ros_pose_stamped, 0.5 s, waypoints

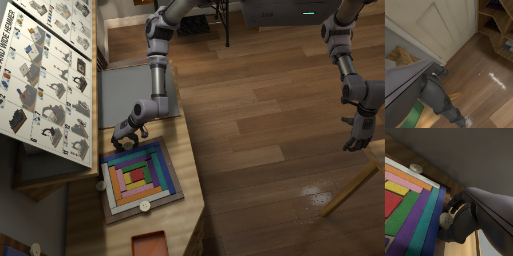R 201 -570 839, 3 0 -100, 10 -100 0, 50, tips 15 14 124, 23 79 125, 5 78 125, -11 40 63, -27 38 57. L 224 299 915, -38 0 -92, -92 -1 38, 96, tips 15 12 123, 26 -105 124, 5 -106 125, -16 -106 122, -40 -102 103. Base. Camera 842 -285 1881, -57 -1 -82, 2 100 -3
right_pose: {position: {x: 0.2010, y: -0.5702, z: 0.8393}, orientation: {x: -0.999, y: -0.049, z: -0.017, w: 0.000}}
right_gripper: {position: 0.0497}
right_thumb: {thumb_x: 0.0148, thumb_y: 0.0141, thumb_z: 0.1243}
right_index: {index_x: 0.0234, index_y: 0.0790, index_z: 0.1251}
right_middle: {middle_x: 0.0050, middle_y: 0.0785, middle_z: 0.1253}
right_ring: {ring_x: -0.0114, ring_y: 0.0403, ring_z: 0.0628}
right_little: {little_x: -0.0271, little_y: 0.0379, little_z: 0.0571}
left_pose: {position: {x: 0.2235, y: 0.2992, z: 0.9155}, orientation: {x: 0.697, y: -0.690, z: -0.138, w: 0.139}}
left_gripper: {position: 0.0960}
left_thumb: {thumb_x: 0.0150, thumb_y: 0.0120, thumb_z: 0.1231}
left_index: {index_x: 0.0259, index_y: -0.1054, index_z: 0.1244}
left_middle: {middle_x: 0.0050, middle_y: -0.1062, middle_z: 0.1253}
left_ring: {ring_x: -0.0161, ring_y: -0.1063, ring_z: 0.1217}
left_little: {little_x: -0.0397, little_y: -0.1020, little_z: 0.1032}
base: {forward: 0.0000, left: 0.0000, turn_left: 0.000}

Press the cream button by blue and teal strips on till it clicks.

right_pose: {position: {x: 0.2006, y: -0.5619, z: 0.8543}, orientation: {x: -0.999, y: -0.049, z: -0.014, w: 0.013}}
right_gripper: {position: 0.0486}
right_thumb: {thumb_x: 0.0148, thumb_y: 0.0151, thumb_z: 0.1244}
right_index: {index_x: 0.0234, index_y: 0.0782, index_z: 0.1251}
right_middle: {middle_x: 0.0050, middle_y: 0.0778, middle_z: 0.1253}
right_ring: {ring_x: -0.0115, ring_y: 0.0399, ring_z: 0.0652}
right_little: {little_x: -0.0274, little_y: 0.0376, little_z: 0.0590}
base: {forward: 0.0000, left: -0.0002, turn_left: 0.000}
